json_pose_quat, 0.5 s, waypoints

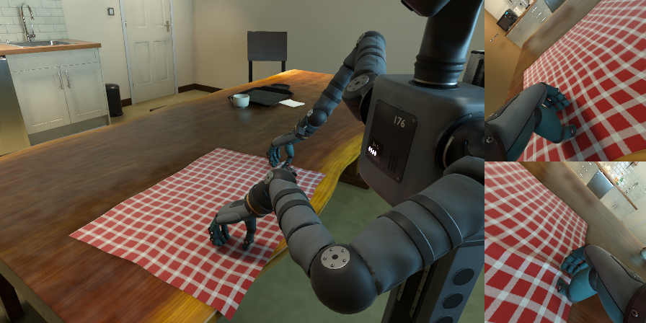R 162 -489 774, 0 0 -100, 78 -63 0, 22, tips 16 32 122, 21 69 124, 4 70 124, -12 70 122, -28 72 109. L 382 -101 775, 1 0 -100, -77 63 -1, 40, tips 15 -20 125, 21 -74 125, 4 -74 125, -12 -75 122, -28 -77 109. Camera 484 502 1277, -17 -89 -43, -99 17 3
{"right": {"position": [0.162, -0.489, 0.774], "rotation": [0.001, 0.902, 0.431, 0.002], "gripper": 0.022, "thumb": [0.016, 0.032, 0.122], "index": [0.021, 0.069, 0.124], "middle": [0.004, 0.070, 0.124], "ring": [-0.012, 0.070, 0.122], "little": [-0.028, 0.072, 0.109]}, "left": {"position": [0.382, -0.101, 0.775], "rotation": [0.003, -0.428, 0.904, -0.003], "gripper": 0.040, "thumb": [0.015, -0.020, 0.125], "index": [0.021, -0.074, 0.125], "middle": [0.004, -0.074, 0.125], "ring": [-0.012, -0.075, 0.122], "little": [-0.028, -0.077, 0.109]}}

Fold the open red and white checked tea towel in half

{"right": {"position": [0.155, -0.493, 0.772], "rotation": [0.001, 0.899, 0.439, 0.001], "gripper": 0.025, "thumb": [0.015, 0.028, 0.124], "index": [0.021, 0.068, 0.125], "middle": [0.004, 0.069, 0.124], "ring": [-0.012, 0.064, 0.122], "little": [-0.028, 0.067, 0.109]}, "left": {"position": [0.366, -0.100, 0.771], "rotation": [0.001, -0.436, 0.900, 0.001], "gripper": 0.042, "thumb": [0.016, -0.017, 0.124], "little": [-0.027, -0.077, 0.109]}}
